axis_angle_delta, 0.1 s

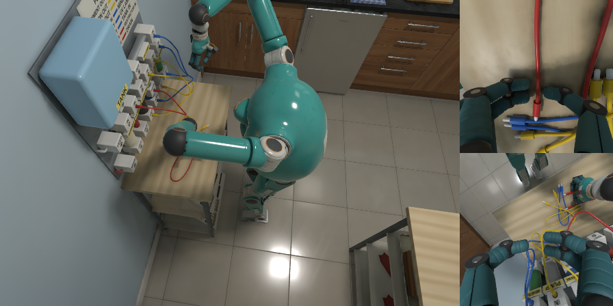R 351 -151 1202, 2 5 -100, 42 91 5, 20, tips 0 -19 130, 12 18 131, -12 18 131. L 366 91 850, -3 2 -100, 97 -23 -3, 18, tips 0 19 130, 12 -17 130, -12 -17 130. Base. Camera 94 749 2109, 7 -48 -88, -99 -15 0

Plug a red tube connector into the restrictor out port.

right position: 0.0 0.0 0.0; thumb: 0.0 0.0 0.0; index: 0.0 0.0 0.0; middle: 0.0 0.0 0.0
left position: 0.0 0.0 -0.1; rotation: -0.60 -0.71 0.36 0.1; gripper: 1.4; thumb: 0.0 -0.4 0.0; index: 0.0 0.4 0.0; middle: 0.0 0.4 0.0
